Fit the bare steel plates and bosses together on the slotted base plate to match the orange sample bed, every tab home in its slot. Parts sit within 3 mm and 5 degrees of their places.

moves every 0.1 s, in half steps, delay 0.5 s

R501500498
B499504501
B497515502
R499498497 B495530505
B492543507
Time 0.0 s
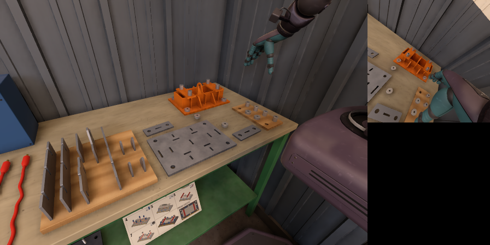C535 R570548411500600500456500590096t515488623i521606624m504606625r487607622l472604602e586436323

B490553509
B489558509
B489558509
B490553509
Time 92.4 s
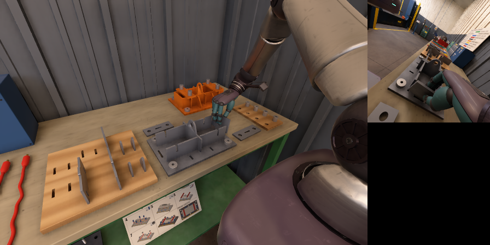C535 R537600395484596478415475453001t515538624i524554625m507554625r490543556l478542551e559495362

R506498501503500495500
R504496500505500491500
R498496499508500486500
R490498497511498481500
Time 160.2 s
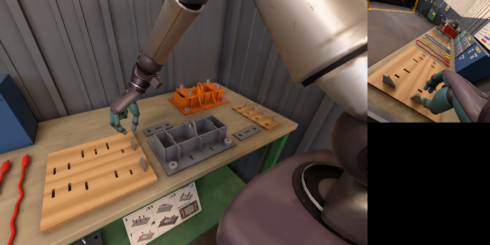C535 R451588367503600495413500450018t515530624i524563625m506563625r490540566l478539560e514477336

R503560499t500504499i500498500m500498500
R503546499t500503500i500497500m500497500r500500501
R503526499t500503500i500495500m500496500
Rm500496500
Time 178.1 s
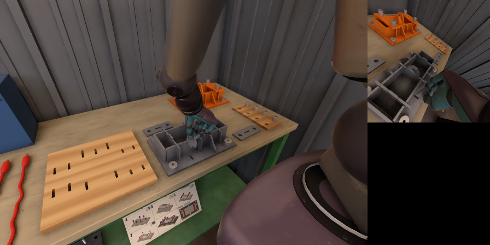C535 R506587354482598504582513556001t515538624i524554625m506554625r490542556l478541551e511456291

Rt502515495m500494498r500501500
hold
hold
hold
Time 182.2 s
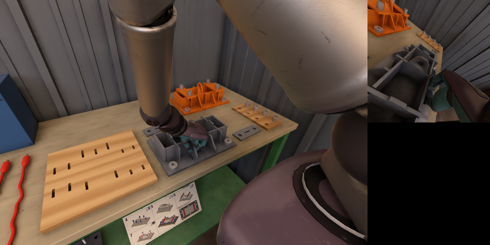C535 R506604358505600506589493546006t513536624i524556625m507558625r490543556l478541551e489477298

Rt500505498i499497499m500497498l500500499
Rt501511496i499495498m500495497r500500497l500500497
R503500499t501516494i498495497m499494496
Rm499494497r500500497l501500497
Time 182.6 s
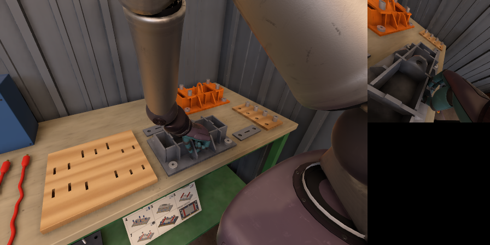C535 R507603357498600505587499549004t515537625i524556625m506556626r490540565l479539559e491475297

R503498499t501514495i499494497r500500497
R503492499t501513496r500500497l501501498
R503486499501500503500i499493498r500500497l500500498
R505484496501500510500
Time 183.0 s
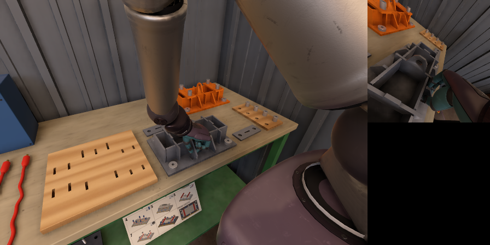C535 R507603357498600504587500549002t515538624i524555625m507555625r490540564l479539558e491474297

R506486490501500519500r500501497l500500498
R508488486500502523500
R508488486500502523500
Rr500501498l500501498
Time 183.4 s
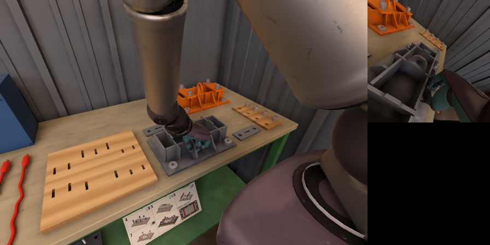C535 R507603357498600504587500549001t515539624i524555625m506555625r490540561l479540555e491474297

R503494495499500509500
hold
Rr499502499l500501499
hold
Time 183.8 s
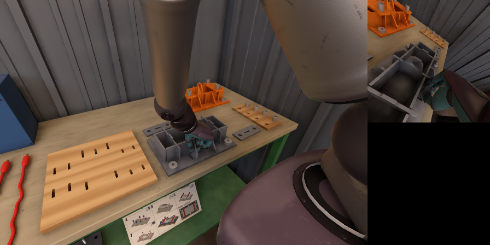C535 R507601355487599505587509549001t515539624i524555625m506555625r490540558l479540553e495470296

hold
hold
hold
hold
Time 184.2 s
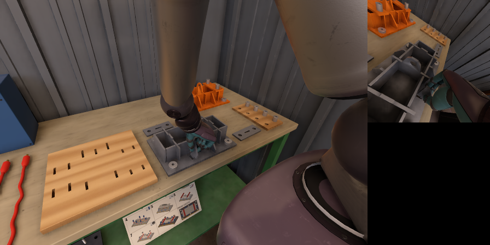C535 R507600355482598505586513549001t515539624i524555625m506555625r490541556l478541551e498467296

R502502501502500501500
R499506502507502504500
R499508502510502506500
R499510502512502507500
R502510501509502505500
R501512503
R504510505
R507506504
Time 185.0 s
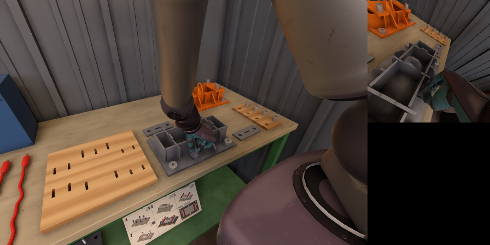C535 R507601355481598507586513549001t515539624i524555625m506555625r490543556l478542551e497468296

R510502503
R510500503
R510498503501500498500
R509498501502500497500
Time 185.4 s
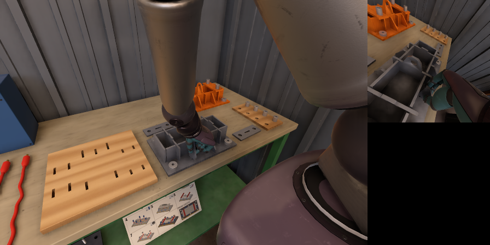C535 R506603356479597512586513548001t515539624i524555625m506555625r490543556l478542551e493471293

R507498500505500491500
R502500497507500483500e479520476
R497500494507502476500
R492502491506502473500t500513496i498492497m500495498
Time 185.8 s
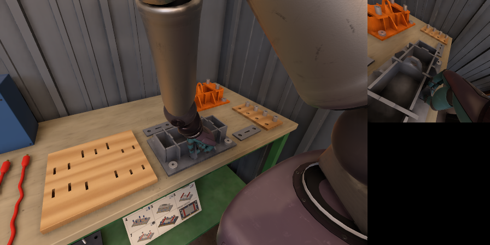C535 R507604356478597512586513548001t515539624i524555625m506555625r490543556l478542551e492472294

R489502491501502475500
R490504494496500479500
R492508498490500485500
R495510501490500490500m500493497
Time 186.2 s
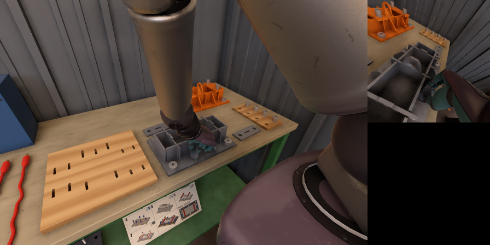C535 R508603356485598515587506549001t515539624i524555626m506555625r490543556l478542551e490474291

R496512502490500494500
R503498499502500501500
hold
hold
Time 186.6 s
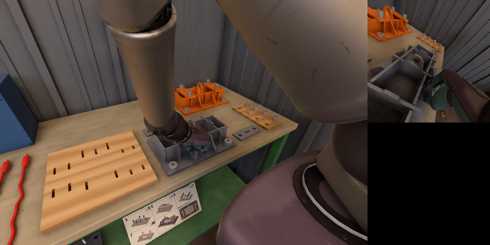C535 R506604355500599515588493548001t515539624i523555626m506556626r490543556l478542551e487478289

hold
hold
hold
R508492502494500499500
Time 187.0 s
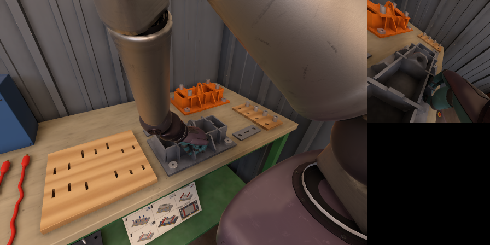C535 R506604356502599512587492548001t515539624i523555626m507556626r490543556l478542551e487479292

R510488506488498497500
R508488509
R503494511
R497500510
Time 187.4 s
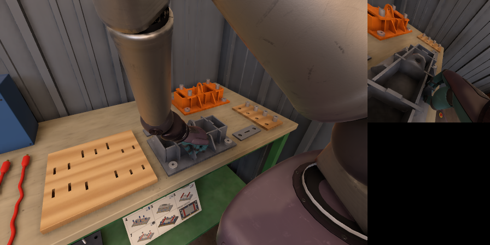C535 R506604356502599513588492548001t515539624i523555626m507556626r490543556l478542551e487478290

R497502510
R499504506
R500506504
R499506502
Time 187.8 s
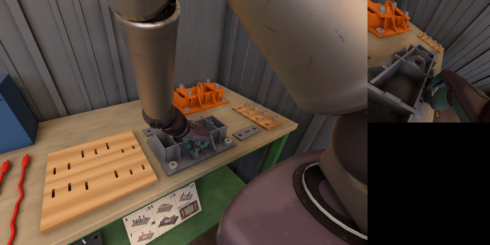C535 R507602357503600508587494549001t514539624i523555625m507556626r490543556l478542551e489476294

R499506502t503510496i499495498m499495497
R499504502t501503499i500499499m500498499
R499504502499502502500t500499500i500501500m500501500
Rt500497500i500504500m500503500
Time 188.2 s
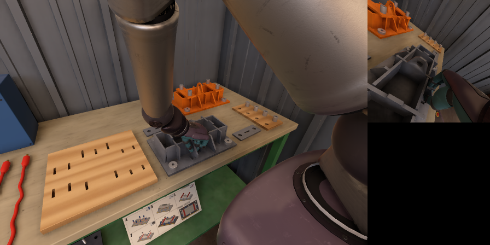C535 R507603358503600508587494549001t513539624i523554625m507556626r490543556l478542551e489476295

R502502501499500502500t500495500i500505500m500505500
R507496495497498505500t502494500i500507500m500506500r500498504l500498504
R509492492494496510500t503505500i501497500m499494499r500497510l501497509
R508492491t502506500i501497500m499494499
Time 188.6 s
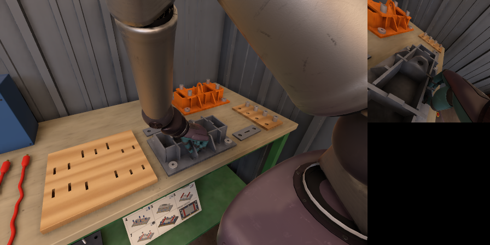C535 R506604358503600508587494549002t512538624i523555625m507556626r490543556l478542551e488477295

R507496495497500505500i500496500m500494500r500500506
Rt501500500i500497500m501500500
Rt501505498i499498499m500498499
Rt501511496i499496498m499495497r500500497l500500498
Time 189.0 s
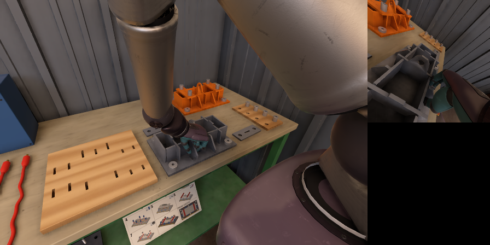C535 R506604358501600506587496549013t513533624i523560625m507561626r490541558l478540553e489477296

Rt501515495i499495498m499493497l501500497
Ri499494498r500500497
Rt501512496r500500497l501501497
R503492499
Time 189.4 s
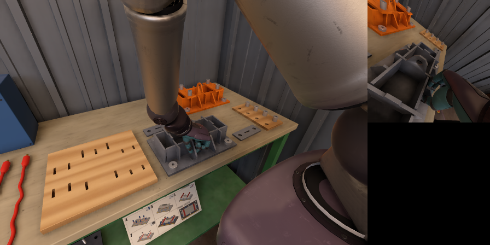C535 R507603357498600504587500549004t515537625i524556626m507556626r490540566l479539560e491474297

R503488499501500503500r500500497l500500498
R503484495501500510500r500501497l500500498
R506486490502500517500
R508486486500500523500r500501497l500501498
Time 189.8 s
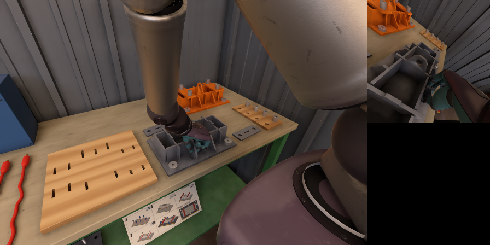C535 R507603357498600504587500549001t515539624i524556625m506555625r490540563l479539557e491474297

R508488486500500523500
R505490491500500516500
R503494495r500501499l500501499
hold
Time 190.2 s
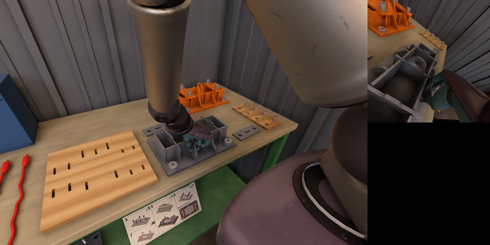C535 R507602357495600505587502549001t515539624i524556625m506555625r490541559l479540554e492473297

hold
hold
hold
hold
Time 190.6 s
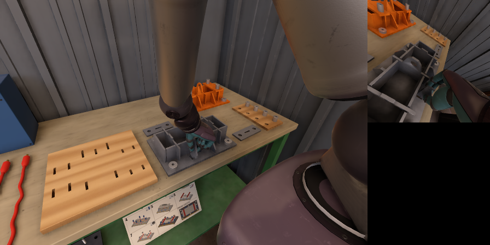C535 R507600355483598505586513549001t515539624i524556625m506555625r490541557l478540552e497468296

R502502501502500501500
R499506502503498502500
R499508502508498502500
R499510502510498503500
R499510502509500505500
R501512503
R502510504503500502500
R505508503
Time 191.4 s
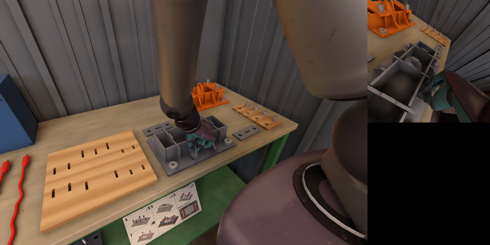C535 R507600355482598506586513550001t515539624i524556625m506555625r490542556l478541551e497468296

R508504502
R510500503
R510500503t500511496m499493496r499501499
R510500503502500497500
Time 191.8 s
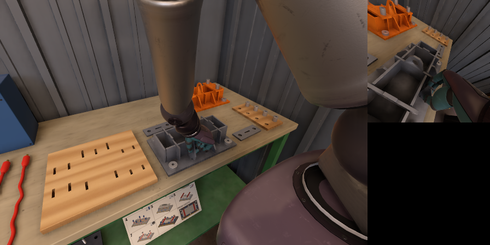C535 R506602355480597510585512551001t515539624i524556625m506555625r490542556l478541551e493471293

R509500501504502493500
R505500499505502487500
R500500496505502480500
R495500493505502475500e478524478
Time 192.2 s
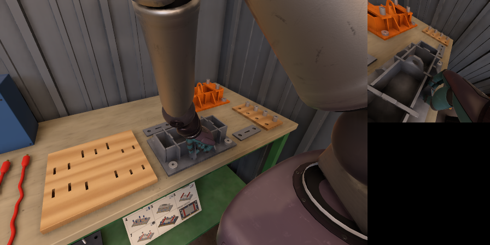C535 R507604356480597511585512551001t515539624i524556625m506555625r490542556l478541551e492473293

R490502490503502474500
R491504492499500478500
R492504498492500482500
R495506501489500487500
